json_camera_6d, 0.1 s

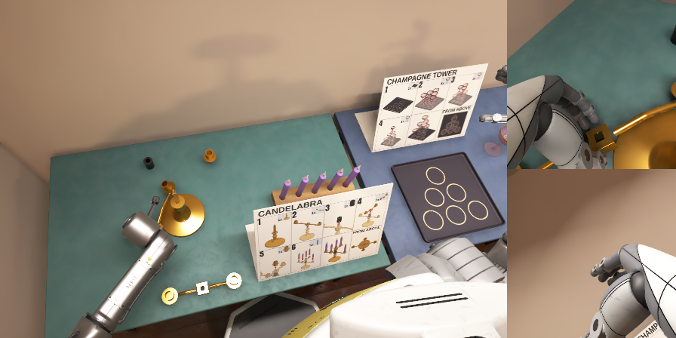R 556 -170 763, -87 -41 27, 46 -88 14, 104, tips 9 -10 133, 25 112 135, 7 113 135, -11 113 131. L -332 194 1094, 30 29 91, 94 6 -33, 39, tips 14 -23 134, 25 -78 135, 7 -78 135, -11 -44 72. Base. Camera 1123, 7 -45 -89
{"right": {"position": [0.556, -0.170, 0.763], "rotation": [-0.179, -0.245, -0.953, 0.459, -0.877, 0.139], "gripper": 0.104, "thumb": [0.009, -0.010, 0.133], "index": [0.025, 0.112, 0.135], "middle": [0.007, 0.113, 0.135], "ring": [-0.011, 0.113, 0.131]}, "left": {"position": [-0.332, 0.194, 1.094], "rotation": [0.154, -0.954, 0.258, 0.941, 0.063, -0.332], "gripper": 0.039, "thumb": [0.014, -0.023, 0.134], "index": [0.025, -0.078, 0.135], "middle": [0.007, -0.078, 0.135], "ring": [-0.011, -0.044, 0.072]}, "base": [0.000, 0.000, 0.000]}

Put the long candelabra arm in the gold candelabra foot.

{"right": {"position": [0.555, -0.170, 0.763], "rotation": [-0.179, -0.243, -0.953, 0.459, -0.878, 0.138], "gripper": 0.104, "thumb": [0.009, -0.010, 0.133], "index": [0.025, 0.112, 0.135], "middle": [0.007, 0.113, 0.135], "ring": [-0.011, 0.113, 0.131]}, "left": {"position": [-0.329, 0.199, 1.105], "rotation": [0.154, -0.954, 0.257, 0.942, 0.063, -0.330], "gripper": 0.016, "thumb": [0.016, -0.033, 0.134], "index": [0.025, -0.069, 0.135], "middle": [0.007, -0.069, 0.135], "ring": [-0.011, -0.044, 0.072]}, "base": [0.000, 0.000, 0.000]}
